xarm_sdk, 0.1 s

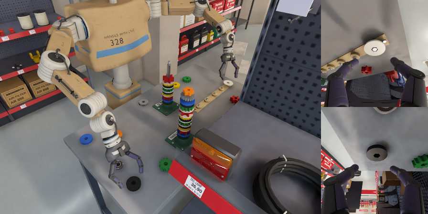R 620 -423 55, 57 -2 -82, 5 100 1, 74, tips 0 -45 146, 0 45 147. L 522 462 64, 42 -25 -87, 50 87 -1, 75, tips 0 46 146, 0 -46 147. Base. Camera 987 -646 754, -53 55 -65, 71 70 1
right.set_servo_cartesian([619.7, -422.7, 55.4, 179.5, 34.9, 177.1])
right.set_gripper_position(496)
right.move_thumb(0.0, -45.5, 145.7)
right.move_index(0.0, 44.8, 146.5)
left.set_servo_cartesian([521.8, 462.3, 64.2, -179.3, 29.7, 150.4])
left.set_gripper_position(503)
left.move_thumb(0.0, 45.7, 146.1)
left.move_index(0.0, -45.5, 146.8)
base.move(0.0, 0.0, 0.0)

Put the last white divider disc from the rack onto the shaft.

right.set_servo_cartesian([619.2, -421.7, 55.9, 179.5, 34.9, 177.1])
right.set_gripper_position(503)
right.move_thumb(0.0, -45.9, 146.3)
right.move_index(0.0, 45.1, 146.5)
left.set_servo_cartesian([521.8, 462.1, 64.2, -179.4, 29.7, 150.4])
left.move_thumb(0.0, 45.6, 146.2)
left.move_index(0.0, -45.4, 146.8)
